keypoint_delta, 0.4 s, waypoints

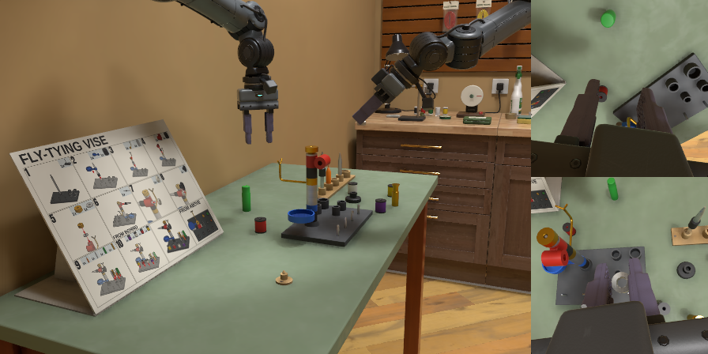R 223 167 1242, -67 71 22, 32 0 95, 21. L -23 221 1285, 0 100 0, 98 0 19, 42. Base. Camera 424, -1 24 97, 100 3 0

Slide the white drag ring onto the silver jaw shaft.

R500500500502500506498500495 B505498470
